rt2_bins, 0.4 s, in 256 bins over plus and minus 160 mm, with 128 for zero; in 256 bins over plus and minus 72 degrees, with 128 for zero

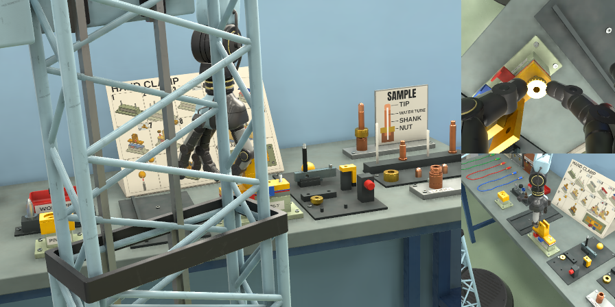R 286 -365 111, 2 1 -100, 93 38 2, 22, tips 0 -26 175, 30 94 176, 0 19 178, -30 95 176. Camera -952 478 585, 79 -55 -28, -59 -81 -7

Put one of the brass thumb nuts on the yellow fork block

0 128 128 124 128 128 128 243 128 128 128 128 128 128 128 128 128 128 128 128
